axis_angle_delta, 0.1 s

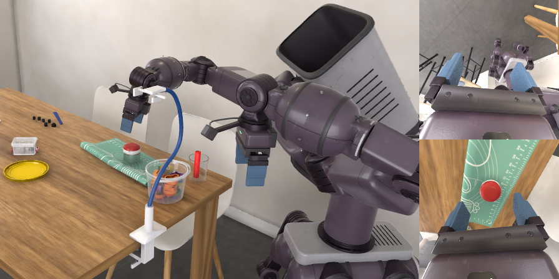R 779 -290 147, 20 -8 -98, -38 -93 0, 86. L 521 360 306, -1 1 -100, 0 -100 -1, 94. Camera 770 1186 741, -17 -90 -40, -99 15 8

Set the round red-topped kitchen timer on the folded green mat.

done
